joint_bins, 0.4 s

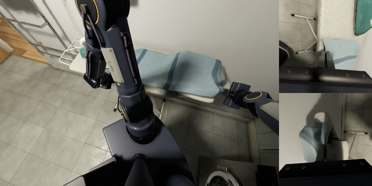R joints -40 42 -14 100 21 11 51, 525 93 1001, 45 46 -76, -54 -54 -65, 5. L joints 89 5 -34 140 84 47 -60, 41 490 926, 40 41 -82, 58 58 57, 3. Torso joints 537. Camera 0 57 1533, 20 39 -90, 89 -46 0

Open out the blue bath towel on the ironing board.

128 129 128 128 128 128 128 0 134 131 122 129 124 136 121 12 128
